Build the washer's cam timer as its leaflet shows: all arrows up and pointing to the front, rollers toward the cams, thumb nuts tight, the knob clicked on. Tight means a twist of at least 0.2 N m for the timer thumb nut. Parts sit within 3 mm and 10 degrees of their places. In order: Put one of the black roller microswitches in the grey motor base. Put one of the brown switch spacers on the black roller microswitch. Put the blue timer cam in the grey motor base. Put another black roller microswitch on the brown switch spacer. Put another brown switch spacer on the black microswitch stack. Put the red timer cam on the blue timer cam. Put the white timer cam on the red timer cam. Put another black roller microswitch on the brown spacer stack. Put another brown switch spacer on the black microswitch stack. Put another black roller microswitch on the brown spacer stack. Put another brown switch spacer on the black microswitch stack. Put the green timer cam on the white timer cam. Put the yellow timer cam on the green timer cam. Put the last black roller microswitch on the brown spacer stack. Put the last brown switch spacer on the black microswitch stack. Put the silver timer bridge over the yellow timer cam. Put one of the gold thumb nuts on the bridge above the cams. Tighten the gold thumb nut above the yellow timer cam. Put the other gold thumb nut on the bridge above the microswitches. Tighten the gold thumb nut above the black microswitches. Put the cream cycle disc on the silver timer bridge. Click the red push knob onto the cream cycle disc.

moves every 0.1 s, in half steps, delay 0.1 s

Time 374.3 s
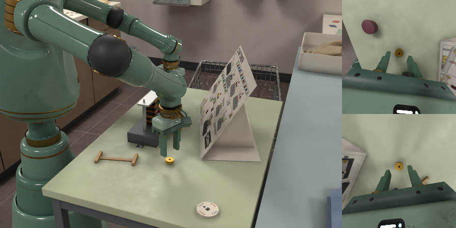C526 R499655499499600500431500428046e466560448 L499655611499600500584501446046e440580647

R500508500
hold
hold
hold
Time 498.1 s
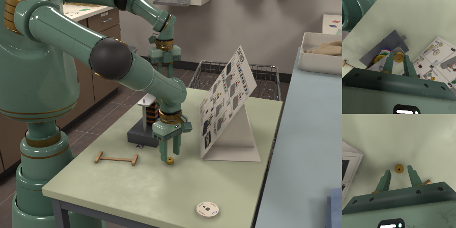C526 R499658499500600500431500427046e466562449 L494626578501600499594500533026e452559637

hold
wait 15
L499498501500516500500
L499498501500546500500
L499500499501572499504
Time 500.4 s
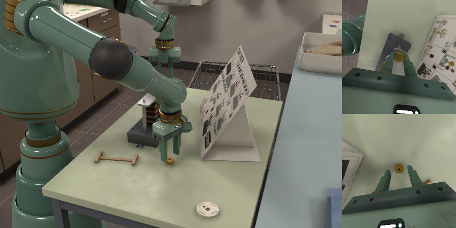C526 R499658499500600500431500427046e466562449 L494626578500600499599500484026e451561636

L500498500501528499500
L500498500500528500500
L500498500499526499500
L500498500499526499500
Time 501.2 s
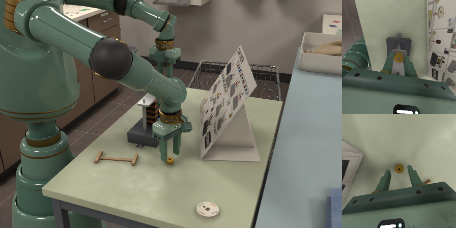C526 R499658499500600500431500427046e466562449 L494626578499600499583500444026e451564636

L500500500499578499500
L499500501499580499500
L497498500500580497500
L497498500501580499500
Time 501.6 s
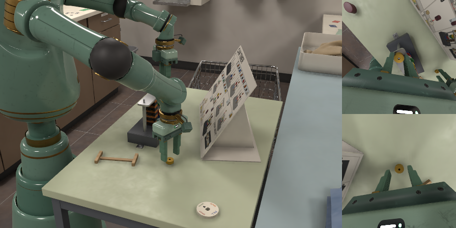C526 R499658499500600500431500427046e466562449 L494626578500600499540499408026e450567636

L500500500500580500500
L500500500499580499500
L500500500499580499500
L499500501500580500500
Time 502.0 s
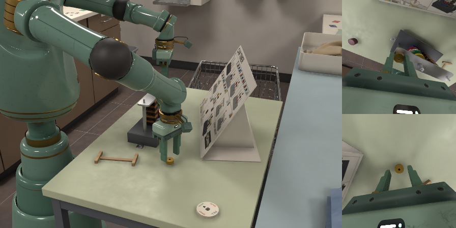C526 R499658499500600500431500427046e466562449 L494625578500600500482500402026e449569636

L499500501500580500500
L500500500499580499500
L500500500499580499500
L500500500500580500500
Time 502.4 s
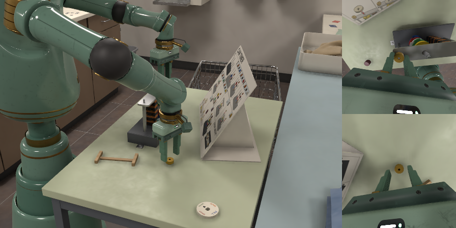C526 R499658499500600500431500427046e466562449 L494626578500600500430500429026e449572635

L499500501500566500500
L499498501500534500500
hold
hold
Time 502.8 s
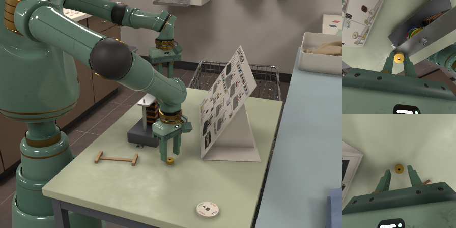C526 R499658499500600500431500427046e466562449 L494626578501600499406501466026e448574635

L499498501500500500515
hold
hold
L499500499
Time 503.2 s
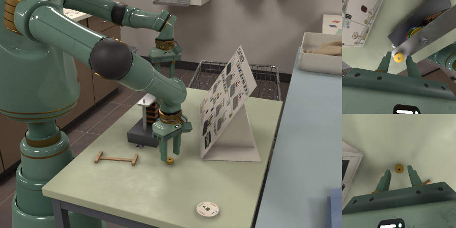C526 R499658499500600500431500427046e466562449 L494625578501600499406500467041e448574635

hold
hold
hold
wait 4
L500498500500456500500
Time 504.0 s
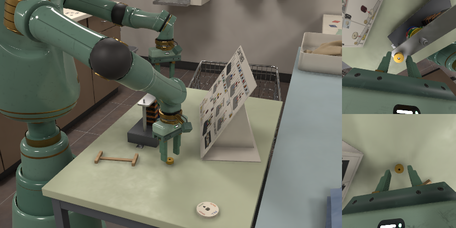C526 R499658499500600500431500427046e466562449 L494626578501600499406500467041e448574635

L500500500500412500500
L499500501500396500500
L499500501500396500500
L500500500500398500500
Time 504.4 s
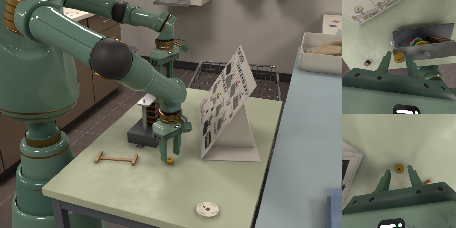C526 R499658499500600500431500427046e466562449 L494626578501600500442500418041e449572635

L499500499500396500500
L499498499500396500500
L499500501500402500500
L499500501500440500500
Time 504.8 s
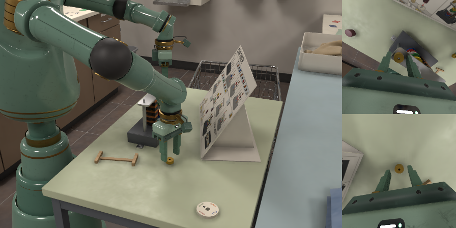C526 R499658499500600500431500427046e466562449 L494626578501600500516500401041e450568636

L500498500500478500500
hold
hold
L496500498
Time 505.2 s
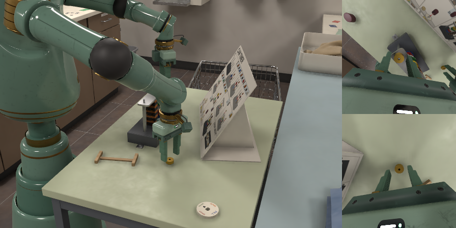C526 R499658499500600500431500427046e466562449 L494626578501600501534500406041e450567636

L496502498500500500460
hold
hold
hold
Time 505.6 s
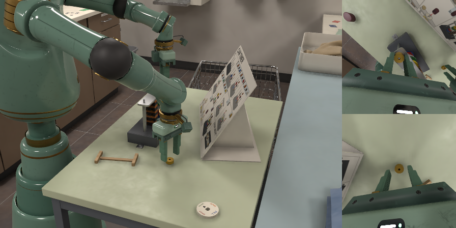C526 R499658499500600500431500427046e466562449 L494626578500600501534500406026e450567636

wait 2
L497500500500504500500
L497500500500508500500
L497500500500512500500
L500500500500512500500
L500500500500508500500
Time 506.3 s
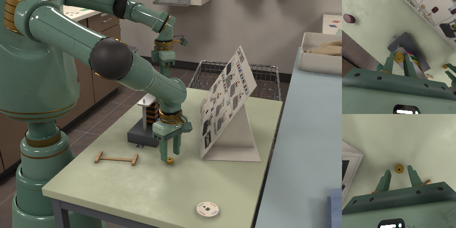C526 R499658499500600500431500427046e466562449 L494626578501600501530500405026e450567636

L500500500500506500500
L499500501500506500500
L497500500500506500500
hold
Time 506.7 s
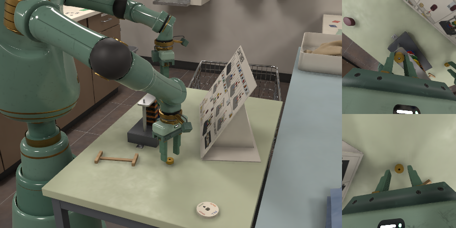C526 R499658499500600500431500427046e466562449 L494626578500600501526500403026e450567636

L497500500500506500500
L497500500500508500500
L499500501500510500500
L499500501500510500500
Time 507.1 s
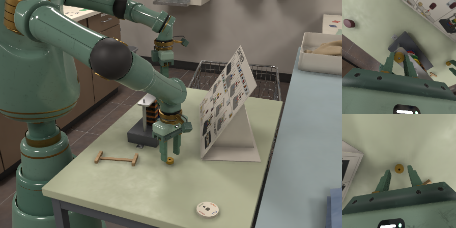C526 R499658499500600500431500427046e466562449 L494626578501600501523501403026e450567636

L499500501500510500500
L499498501500510500500
L499498501500510500500
L500498500500510500500
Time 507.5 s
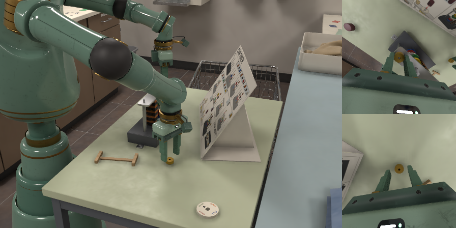C526 R499658499500600500431500427046e466562449 L493626578501600501516500401026e450568636

L500498500500510500500
L500498500500512500500
L500498500500512500500
L500498500500510500500
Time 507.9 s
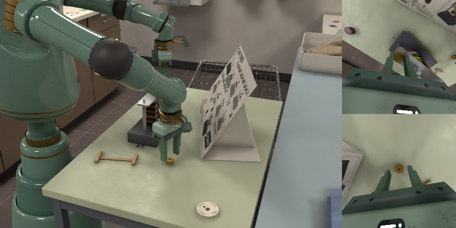C526 R499658499500600500431500427046e466562449 L494626578500600501509500400026e450568636

L500498500500510500500
L497498500500510500500
L497498500500510500500
L497498500500510500500
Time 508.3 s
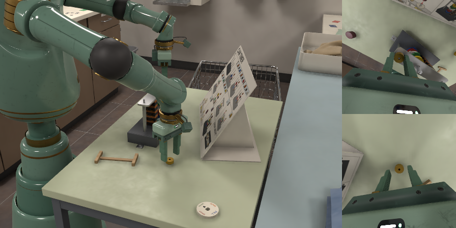C526 R499658499500600500431500427046e466562449 L494626578500600501502501400026e450568636

L499498501500510500500
L500498500500510500500
L500498500500510500500
L500498500500510500500
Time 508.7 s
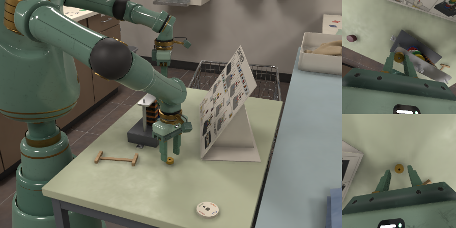C526 R499658499500600500431500427046e466562449 L494626578500600500495501400026e450569636

L499498499500508500500
L497498500500508500500
L497498500500510500500
L497498500500510500500
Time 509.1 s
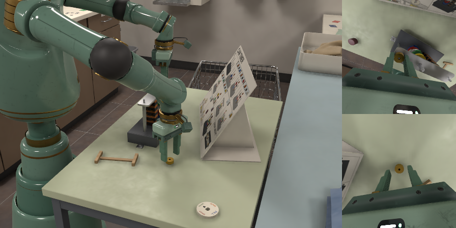C526 R499658499500600500431500427046e466562449 L494626578500600501488501401026e449569636

L499498499500510500500
L499500499500510500500
L499500499500510500500
L499500499500510500500
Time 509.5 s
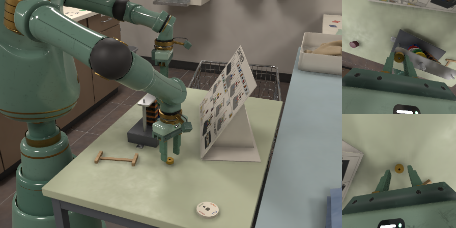C526 R499658499500600500431500427046e466562449 L494626578500600501482501402026e449569636

hold
L499500499499506499500
hold
L499500499500506500500
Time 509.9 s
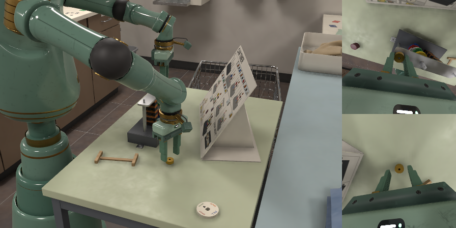C526 R499658499500600500431500427046e466562449 L494626578501600500478501403026e449570636

hold
L499500499500504500500
L499500499500504500500
L499500499500506500500
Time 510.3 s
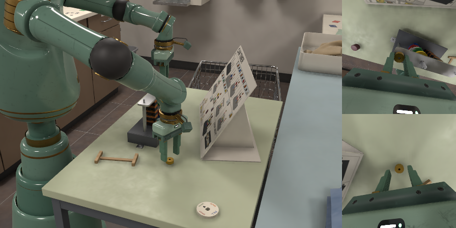C526 R499658499500600500431500427046e466562449 L494626578501600501476501403026e449570636

L499500499500506500500
L500500497500506500500
hold
L500500497500508500500
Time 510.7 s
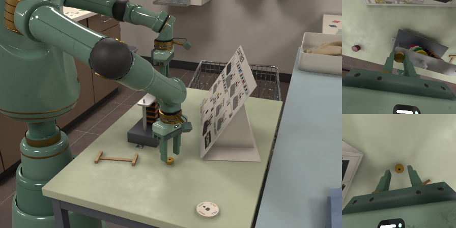C526 R499658499500600500431500427046e466562449 L494626578501600501473501404026e449570636

L500500497500510500500
L499500499500510500500
L499500499500510500500
hold
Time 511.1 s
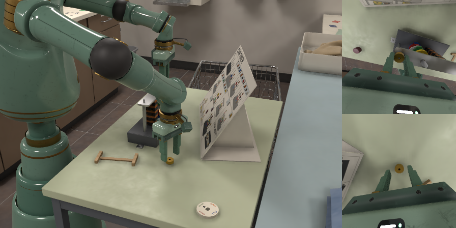C526 R499658499500600500431500427046e466562449 L494626578501600501468501405026e449570635

hold
hold
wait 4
L499500499497502500515
L499500499497502500506
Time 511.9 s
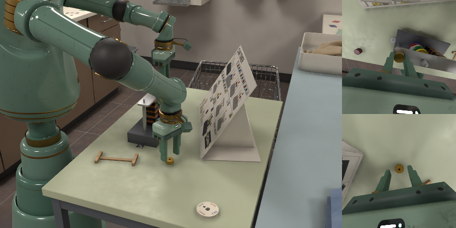C526 R499658499500600500431500427046e466562449 L494626578501600501466501406028e449570635

hold
hold
L500500500501500499468
hold
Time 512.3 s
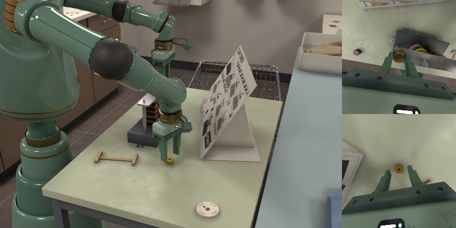C526 R499658499500600500431500427046e466562449 L494626578501600500465500406026e449571636

L499500499500500500500
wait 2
L499500499500504500500
L499500499500506500500
L499500499500508500500
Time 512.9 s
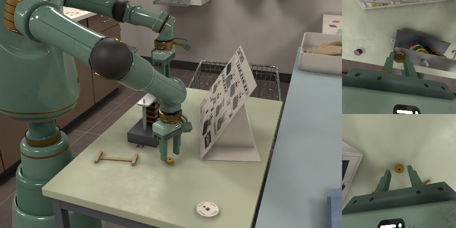C526 R499658499500600500431500427046e466562449 L494626578501600501464501407026e449570636

L499500499500508500500
L499500499500506500500
L499500499499504501500
L499500499499504501500
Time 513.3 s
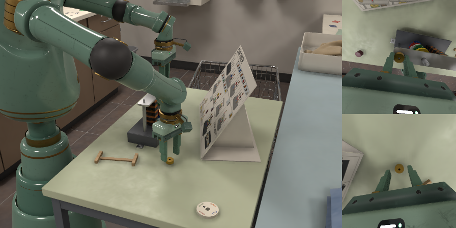C526 R499658499500600500431500427046e466562449 L494626578501600501460501408026e449571636

L499500499500504500500
L499500499500504500500
L499500499500504500500
L499500499500506500500
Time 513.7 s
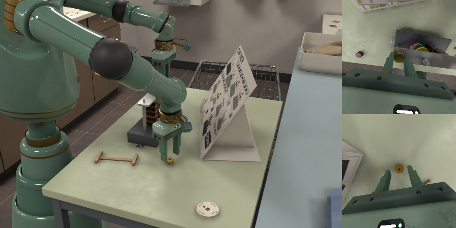C526 R499658499500600500431500427046e466562449 L494626578501600501458501409026e449571636

L499500499500508500500
L499500499500508500500
L500500497500508500500
L500500497500508500500
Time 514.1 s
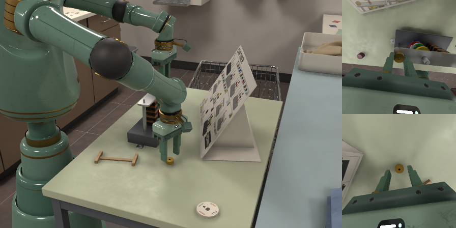C526 R499658499500600500431500427046e466562449 L494626578501600501454501411026e449571635

L500500497499508499500
L499500499499508499500
L499500499500508500500
L499500499500508500500
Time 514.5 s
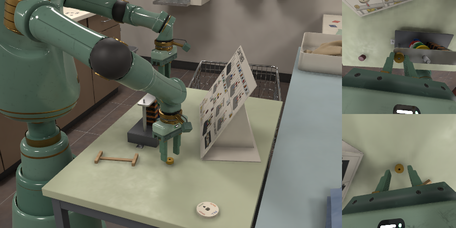C526 R499658499500600500431500427046e466562449 L494626578501600500450501414026e449571636

L500500497500508500500
L500500497500506500500
L499500499500506500500
L499500499500508500500
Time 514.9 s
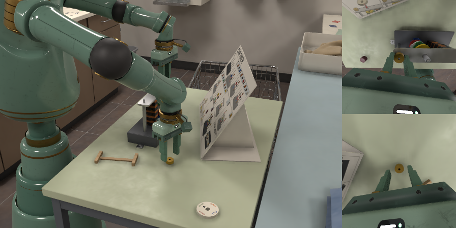C526 R499658499500600500431500427046e466562449 L494626578501600501446501416026e449571635

L499500499500508500500
L499500499500508500500
L499500499500508500500
L499500499500508500500
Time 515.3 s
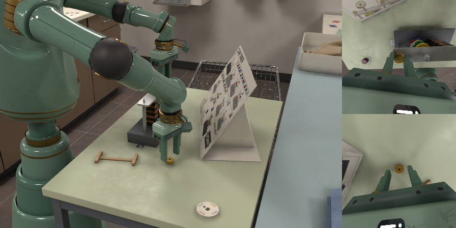C526 R499658499500600500431500427046e466562449 L494626578501600501441501419026e449572635

L497500500500506500500
L497500500500504500500
hold
hold
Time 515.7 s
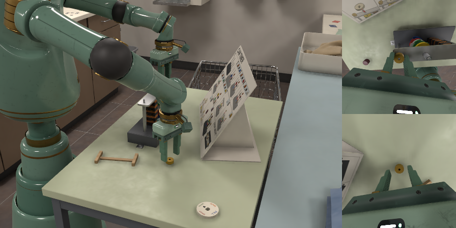C526 R499658499500600500431500427046e466562449 L494626578501600501438501421026e449572635

L497500500499500501514
L497500500499500501506
hold
hold
hold
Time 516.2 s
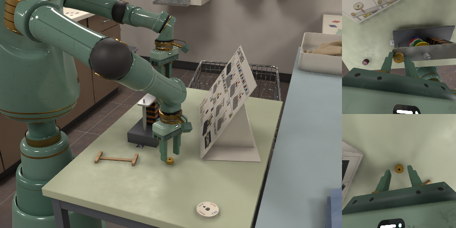C526 R499658499500600500431500427046e466562449 L494626578500600500438500421032e449572635

L500498500
hold
L500500500
L500502500501500499468
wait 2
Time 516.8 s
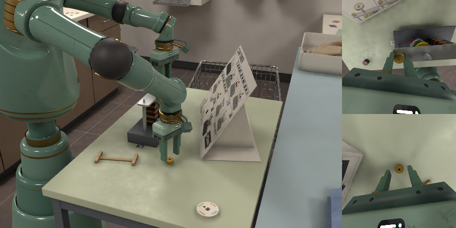C526 R499658499500600500431500427046e466562449 L494627578501600500438501421026e449572635

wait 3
L499498499500506500500
L499498499500510500500
L500500500500512500500
L500500500500514500500
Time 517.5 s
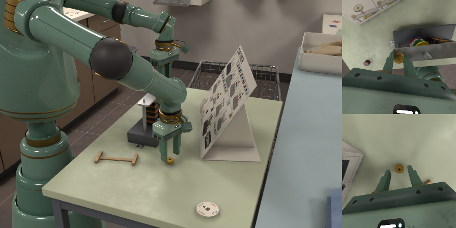C526 R499658499500600500431500427046e466562449 L494627578501600501435501424026e449572635

L499498499500498500500
hold
hold
hold
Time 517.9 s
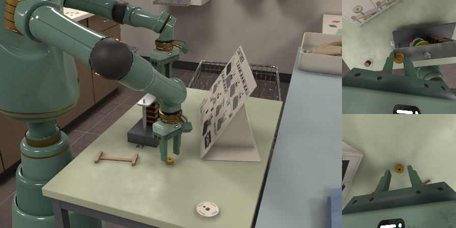C526 R499658499500600500431500427046e466562449 L494627578501600501434501425026e449572635

hold
L497498500500526500500
L497498500500552500500
L500498500500560500500
L499498499500554500500
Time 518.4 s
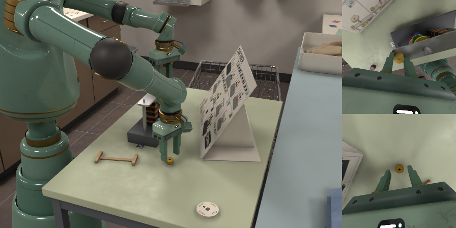C526 R499658499500600500431500427046e466562449 L494627578501600500419501442027e448573635

L497500500500540500500
L497500500500528500500
L497500500500518500500
L499500499500512500500
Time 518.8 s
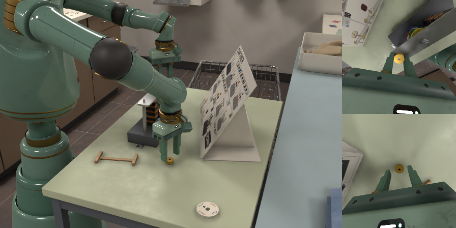C526 R499658499500600500431500427046e466562449 L494627578501600500406501466026e448574634

L499500499500508500500
L499500499500506500500
L499500499500506500500
hold
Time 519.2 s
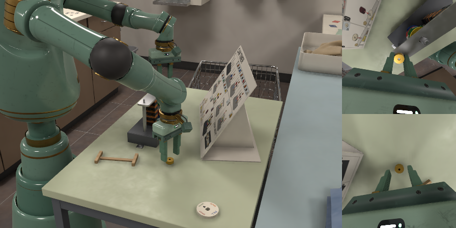C526 R499658499500600500431500427046e466562449 L494627578501600500404501471026e448574634

hold
L497500500500502500520
hold
hold
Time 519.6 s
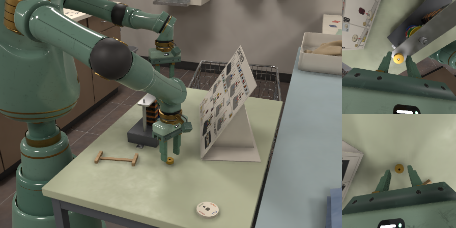C526 R499658499500600500431500427046e466562449 L494627578501600500404501472046e448574634

L501498501
hold
L500496500
L499494499
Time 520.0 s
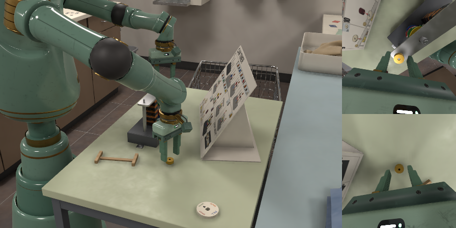C526 R499658499500600500431500427046e466562449 L494627578501600500404501472046e448575634

L499490499
L500484500
L500476503
L498472507
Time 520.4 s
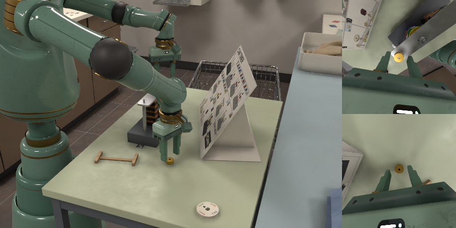C526 R499658499500600500431500427046e466562449 L494624578501600500404501472046e448573634

L498472518500494500500
L496474528500488500500
L496484539500480500500
L495496548500474500500
